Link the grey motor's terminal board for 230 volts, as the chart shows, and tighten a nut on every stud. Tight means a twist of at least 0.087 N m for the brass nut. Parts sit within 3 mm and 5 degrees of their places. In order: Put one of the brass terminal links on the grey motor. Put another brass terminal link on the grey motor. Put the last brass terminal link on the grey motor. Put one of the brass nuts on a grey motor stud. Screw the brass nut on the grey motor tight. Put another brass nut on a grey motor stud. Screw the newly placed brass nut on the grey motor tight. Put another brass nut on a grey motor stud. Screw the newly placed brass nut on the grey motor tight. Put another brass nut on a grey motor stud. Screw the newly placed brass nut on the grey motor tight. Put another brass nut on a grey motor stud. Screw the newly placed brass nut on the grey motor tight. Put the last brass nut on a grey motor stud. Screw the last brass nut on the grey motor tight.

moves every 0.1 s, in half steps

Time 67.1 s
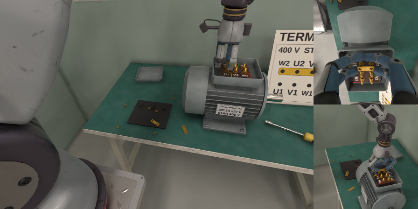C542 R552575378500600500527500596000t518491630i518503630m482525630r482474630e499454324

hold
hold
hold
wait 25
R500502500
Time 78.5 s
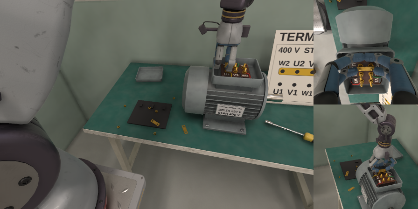C542 R551576378500600500527500596000t518490630i518504630m482525630r482473630e499455325

Rt500482502i500524501m500505500r500496500
Rt500480501i500526501m500506500r500495500
hold
hold
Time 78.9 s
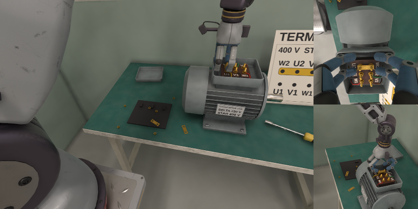C542 R551576378500600500527500596042t518470631i518528631m482530630r482470630e499455325

Rt500498500
hold
Rt500500499
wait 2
R500488500
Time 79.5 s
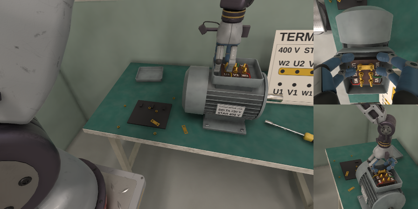C542 R551576378500600500527500596047t518468630i518531631m482531630r482469630e499455325

R502476501
R500466500
R498466499
R498476499
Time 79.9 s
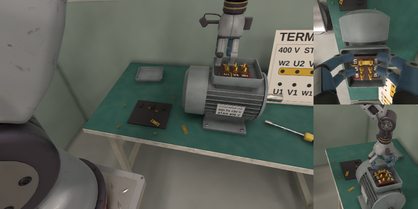C542 R551570378500600500527500596047t518468630i518531631m482531630r482469630e497452322

hold
hold
hold
R493498501500494500500t500503500i500496500m500497500r500503500
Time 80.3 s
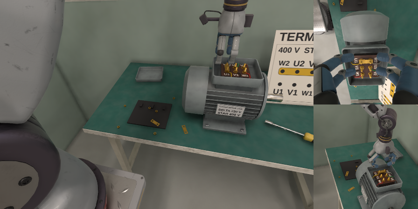C542 R551569378500600500526500596047t518468630i518531631m482531630r482469630e497452322

R482494499500488500500t500506500i500493500m500493500r500506500
R475492500500484500500t500507500i500490500m500490500r500510500
R473492499500482500500i500495500m500495500r500504500
R473492499500482500500t500503500i500495500m500495500r500504500
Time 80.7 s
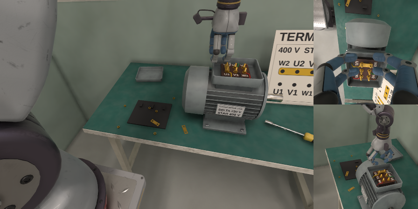C542 R546567378500600500514500599032t518475630i518523631m482523630r482476630e494450321

R470492500500480500500m500497500r500504500
R466492500500478500500t500502500m500497500
R464492499500476500500t500503500
R462490498500474500500t500501500i500498499m500498499
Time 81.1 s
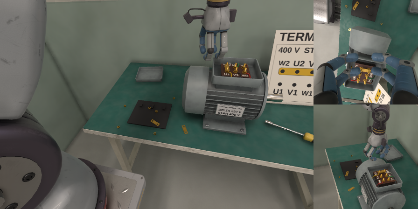C542 R538565378500600500497500600026t518478630i518520631m482520630r482480630e490447320

R461492497500474500500t500502499i500495498m500495498r500504499
R459494496500474500500t500502500i500499500m500500501r500500501
R459498496499472502500t500502500i500498500m500498500r500502500
R456500497499470502500t500501501i500502501m500502501r500498501
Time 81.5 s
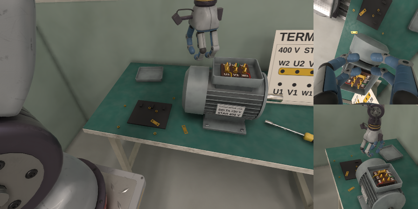C542 R529564377500600500477500597022t518480630i518518630m482518630r482482630e485444318

R454502496500470500500
R452504497500468500500
R452506497500468500500
R450508496500468500500
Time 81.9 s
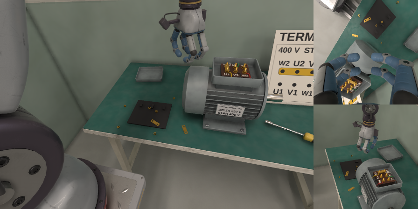C542 R519565376501600500454500589023t518480631i518519630m482520630r482480631e479441317

R451512494500466500500
R449512493499466502500
R449510493499466502500
R448510495500466500500
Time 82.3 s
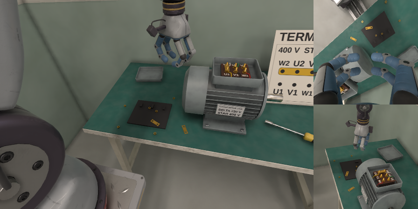C542 R508568375500600500433500575023t518480631i518519630m482520630r482480631e475440316

R450512496500466500500
R449514498500464500500
R450518496500464500500
R451522494500464500500
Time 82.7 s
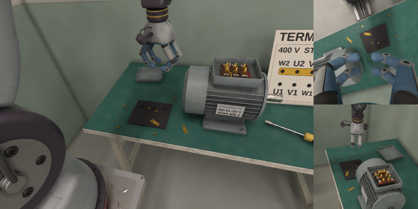C542 R497571374501600500416500554023t518480631i518519630m482520630r482480631e470439316

R454530493500464500500
R458536493499464502500
R466542495499464502500
R475546496500464500500
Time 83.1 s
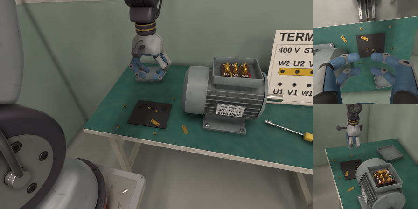C542 R489580373500600500404500529023t518480631i518519630m482520630r482480631e468440320

R481550492500466500500
R489550492500466500500
R495552493500466500500
R499552493500466500500
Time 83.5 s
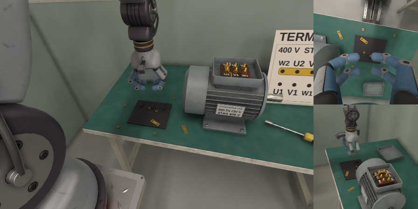C542 R487591371500600500400500504023t518480631i518519630m482520630r482480631e470445328

R499550493500466500500
R499548493500466500500
R499546493500468500500
R498546492500470500500
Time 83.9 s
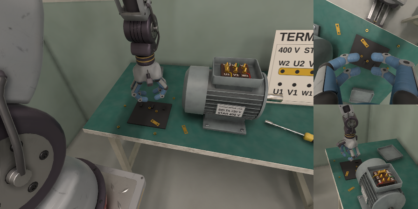C542 R487601370500600500402500479023t518480631i518519630m482520630r482480631e473450335

R497548494502470501500
R496548495502470501500
R496544495500470500500
R497540496500472500500
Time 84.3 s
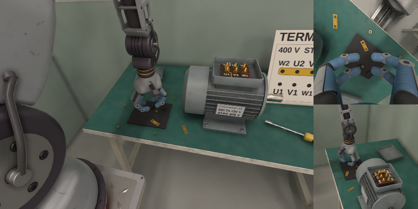C542 R486611369500600500409500458023t518480631i518519630m482520630r482480631e476457342

R501540498500474500500
R501538498501476498500
R501536498501476498500
R500534500500476500500
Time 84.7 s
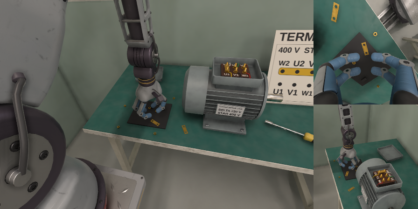C542 R486619369501600500419500442023t518480631i518519630m482520630r482480631e478463348

R500534500500478500500
R500530500500482500500
R500526500500482500500
R498526499500484500500
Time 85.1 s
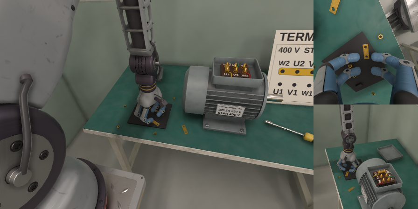C542 R486625368500600500428500431023t518480631i518519630m482520630r482480631e480469352

R498522499500486500500
R500514500500492500500
hold
hold
hold
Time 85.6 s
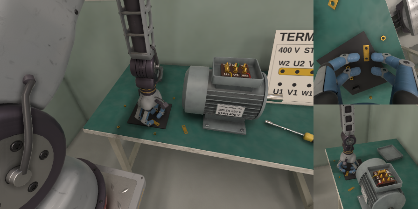C542 R486628369500600500431500427023t518480631i518519630m482520630r482480631e480472354

R497508501
R496514500500498500500
R496516500
R497514501
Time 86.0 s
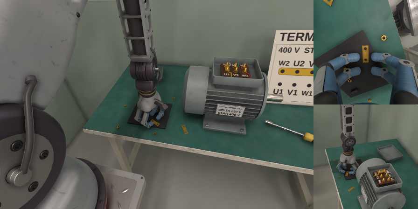C542 R485631368500600500432500427023t518480631i518519630m482520630r482480631e480474356

hold
hold
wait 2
R500502500
hold
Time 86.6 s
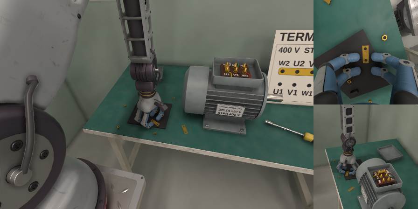C542 R485631369500600500432500427023t518480631i518519630m482520630r482480631e480475357

R500504500
hold
R500504500
hold
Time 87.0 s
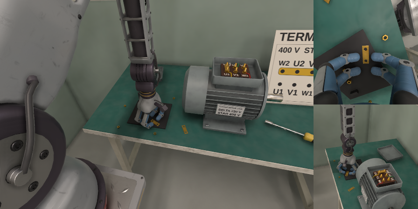C542 R485632369500600500432500427023t518480631i518519630m482520630r482480630e480475357

hold
Ri500501500
hold
Rt500499500
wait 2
Rt500504500i500497500m500497500r500503500
Rt500505500i500496500m500496500r500505500
Ri500496500m500496500
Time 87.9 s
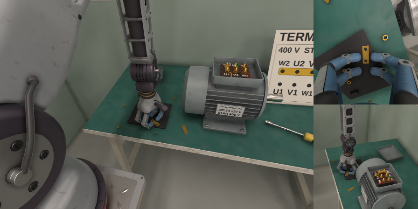C542 R485632369500600500432500427018t518484630i518517630m482517630r482483630e480476357

Rt500503500i500496500m500496500r500504500
Rt500502501i500496501m500496501r500504501
Rt500502501i500496501m500496501r500504501
Rt500503500i500496500m500496500r500504500
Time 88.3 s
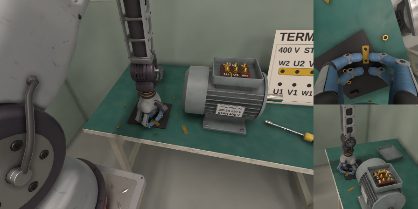C542 R485632369500600500432500427011t518486631i518513631m482513631r482488631e480475357

R498504499t500504500i500495500m500495500r500505500
Rt500504500i500495500m500495500r500505500
Rt500499500i500500501m500495500r500505500
Rm500495500r500505500
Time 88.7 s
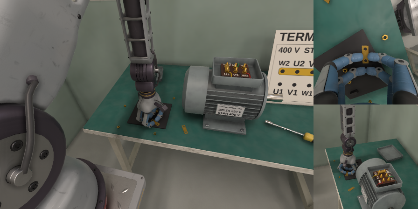C542 R485632369500600500432500427008t518487631i518512631m482507631r482493631e480475357

R500504500t500502499i500497498m500499499r500501499
R500502500t500503499i500495498m500498498r500503498
Rt500504499i500494498m500497498
Rt500504498
hold
Ri500494497
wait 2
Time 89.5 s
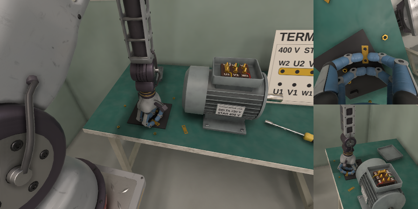C542 R485632369500600500432500427008t518487631i518512631m482507630r482494630e480475357

R500496500
R501494498
R501490498
R500486500
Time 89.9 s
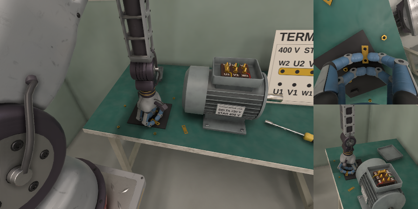C542 R485630369500600500432500427008t518487631i518511631m482507630r482494630e480474356

R500482500
R500482500
R498482499
R498482499
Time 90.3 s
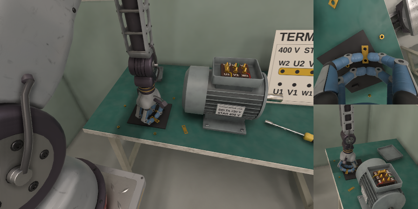C542 R485626369500600500432500427008t518487631i518511631m482507630r482494630e479471354

hold
hold
hold
R502496501
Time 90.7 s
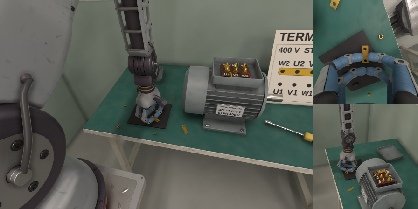C542 R485625368500600500432500427008t518487631i518511631m482507630r482494630e479470353

R504490502500502500500
R504486502500504500500
R503484499500504500500
R503478499500506500500
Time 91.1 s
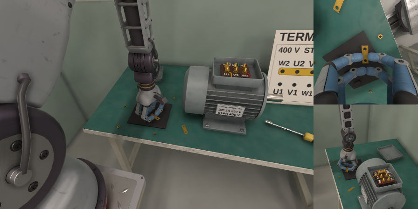C542 R486622369500600500430500429008t518487631i518511631m482507630r482494630e479467351

R504474500500506500500
R506470501500508500500
R504468500500508500500
R504466500500508500500
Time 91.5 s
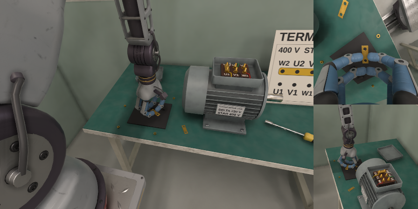C542 R487615369501600500426501433008t518487631i518511631m482507630r482494630e478462347

R504466500500510500500
R506464501500510500500
R506464501500508500500
R505464498499508502500
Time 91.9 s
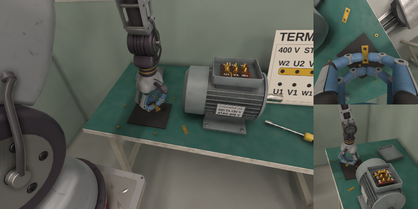C542 R488608369500600500422501438008t518487631i518511631m482507630r482494630e476456341

R504464500499510502500
R505466503500510500500
R505466503500508500500
R506466501500508500500
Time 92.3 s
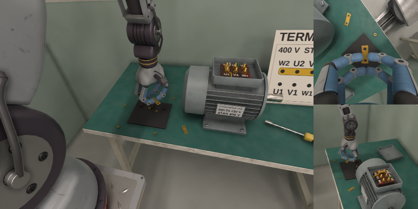C542 R489600369500600500418500443008t518487631i518511631m482507630r482494630e475451335

R506464501498510499500
R504464500498510499500
R504466500500508500500
R504466500500508500500
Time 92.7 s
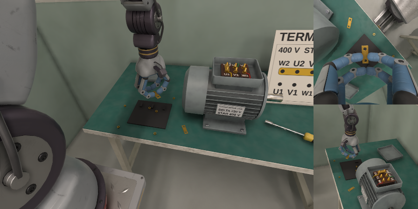C542 R490593369500600500414500449008t518487631i518511631m482507630r482494630e473447329

R504464500500510500500
R506462501500510500500
R506464501500508500500
R508466502500508500500
